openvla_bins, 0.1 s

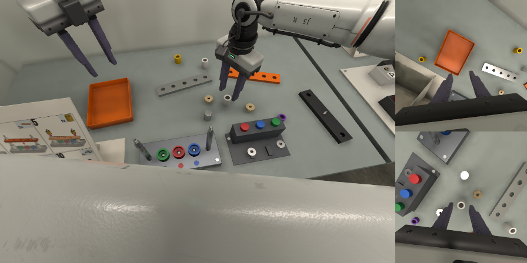R 109 -139 563, 0 48 88, -64 -67 36, 50. L -263 -183 445, 0 47 88, 64 -68 36, 52. Base. Head 5 62. Camera 505, 0 -47 -88

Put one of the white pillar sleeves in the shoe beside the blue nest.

128 128 128 128 128 128 99 128 128 128 128 128 128 103 128 128 128 128 128
